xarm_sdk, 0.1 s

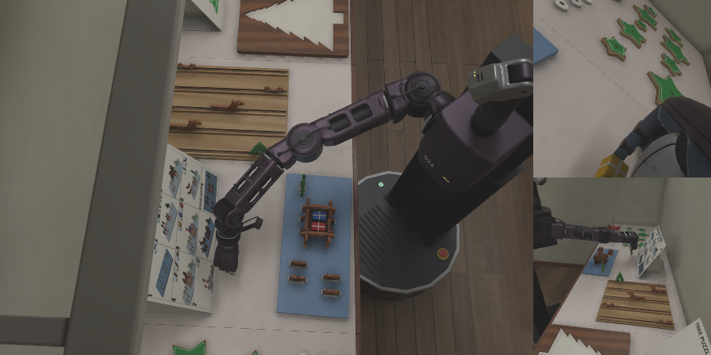R 670 -157 55, 0 0 -100, 68 74 0, 8, tips 13 24 104, 13 52 105, 6 37 54, -8 34 49, -18 33 44. Base. Camera 783 136 1485, -22 -29 -93, -80 60 0
arm.set_servo_cartesian([670.2, -156.8, 54.8, -179.8, -0.2, 137.5])
arm.set_gripper_position(86)
arm.move_thumb(13.0, 23.7, 104.3)
arm.move_index(13.1, 52.1, 105.2)
arm.move_middle(5.6, 36.7, 54.1)
arm.move_ring(-7.9, 33.9, 48.8)
arm.move_little(-17.8, 33.4, 44.3)
base.move(0.0, 0.0, 0.0)

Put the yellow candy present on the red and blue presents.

arm.set_servo_cartesian([666.7, -156.0, 55.4, -180.0, -0.1, 136.3])
arm.set_gripper_position(0)
arm.move_thumb(13.1, 27.5, 103.2)
arm.move_index(13.3, 48.5, 104.2)
arm.move_middle(5.5, 36.8, 55.6)
arm.move_ring(-8.0, 34.9, 48.6)
arm.move_little(-17.7, 34.4, 44.3)
